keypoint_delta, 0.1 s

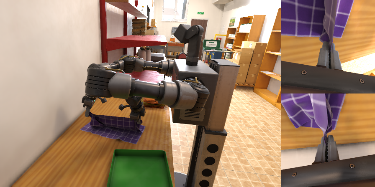R -312 512 931, -26 97 0, 1 1 -100, 2. L 12 518 880, 15 91 39, 28 -42 86, 2. Base. Camera 1414, 2 36 93, 100 -4 0

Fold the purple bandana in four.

R500485524505500502503501512 L504485519504497504502501496 B500500500
